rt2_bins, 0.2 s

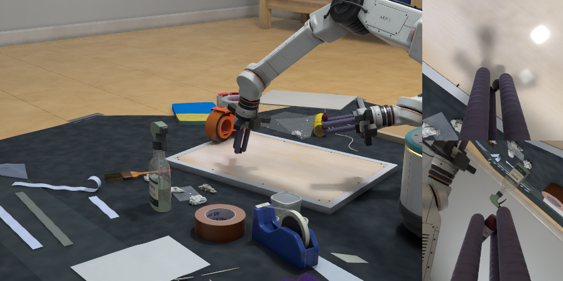R 526 137 204, 63 76 -18, -11 -14 -98, 20. L 803 229 83, 27 0 -96, -49 -86 -14, 16. Camera -656 1520 753, 74 -60 -31, -63 -78 -1

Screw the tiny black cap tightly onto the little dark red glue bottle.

0 128 130 128 128 128 128 232 127 128 130 128 128 128 254
